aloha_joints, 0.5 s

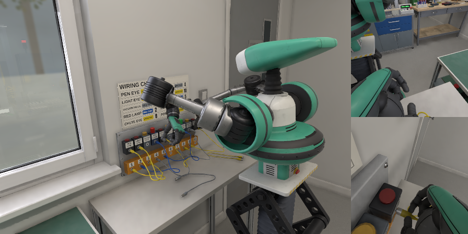R joints 106 27 -116 86 -107 87 -21, 584 -170 196, 36 14 -92, -1 -99 -15, 2, tips 19 34 107, 18 57 108, 7 46 63, -10 43 56, -22 42 51. L joints 122 35 -126 100 -57 112 66, 373 251 279, 7 53 -84, 100 1 9, 13, tips 18 -27 106, 17 -67 107, 7 -43 74, -10 -40 66, -21 -39 59. Torso joints 317. Base. Camera -371 810 666, 74 -61 -27, -65 -76 -5
[2.134, 0.610, -2.191, 1.739, -0.994, 1.952, 1.157, 0.13, 0.018, -0.027, 0.106, 0.017, -0.067, 0.107, 0.007, -0.043, 0.074, -0.010, -0.040, 0.066, -0.021, -0.039, 0.059, 1.851, 0.465, -2.029, 1.498, -1.867, 1.520, -0.359, 0.02, 0.019, 0.034, 0.107, 0.018, 0.057, 0.108, 0.007, 0.046, 0.063, -0.010, 0.043, 0.056, -0.022, 0.042, 0.051, 0.317, 0.000, 0.000, 0.000]

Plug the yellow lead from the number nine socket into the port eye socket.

[2.132, 0.609, -2.191, 1.736, -0.995, 1.952, 1.155, 0.13, 0.017, -0.027, 0.106, 0.017, -0.066, 0.108, 0.007, -0.044, 0.073, -0.010, -0.040, 0.066, -0.022, -0.040, 0.059, 1.845, 0.454, -2.027, 1.473, -1.866, 1.515, -0.370, 0.00, 0.018, 0.044, 0.102, 0.020, 0.047, 0.102, 0.007, 0.046, 0.062, -0.010, 0.043, 0.056, -0.021, 0.041, 0.052, 0.317, 0.000, 0.000, 0.000]
